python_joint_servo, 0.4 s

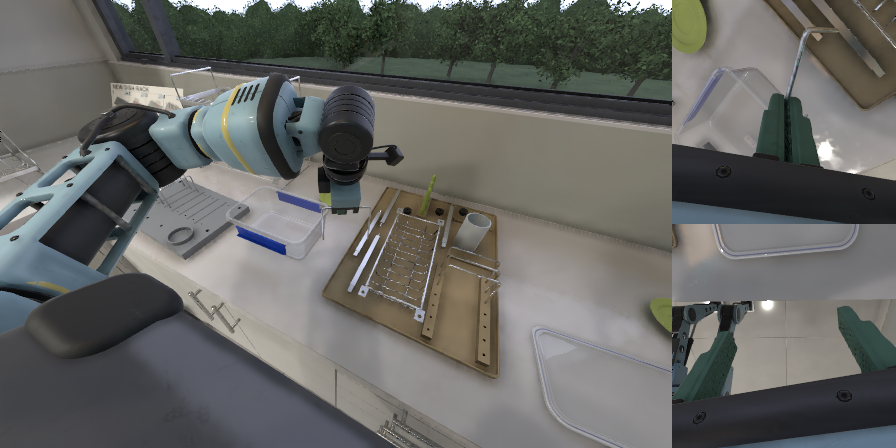R joints 125 79 -74 123 108 -111 36, 354 -382 1107, 0 0 -100, 20 -98 0, 90. L joints 120 39 -85 112 77 -100 8, 513 191 1049, 31 17 -93, -82 -45 -36, 3. Torso joints 434. Base. Head 26 43. Camera 173 37 1349, 65 33 -68, 45 -90 0
right.servo_j([2.187, 1.379, -1.292, 2.152, 1.887, -1.942, 0.635])
right.gripper.move(0.090)
left.servo_j([2.100, 0.684, -1.481, 1.946, 1.353, -1.751, 0.147])
left.gripper.move(0.003)
torso.move(0.434)
base.move(0.000, 0.000, 0.000)
head.move(0.462, 0.752)

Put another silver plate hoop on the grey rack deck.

right.servo_j([2.184, 1.379, -1.294, 2.152, 1.884, -1.940, 0.634])
left.servo_j([2.123, 0.948, -1.487, 1.943, 1.368, -1.792, 0.096])
left.gripper.move(0.000)
torso.move(0.435)
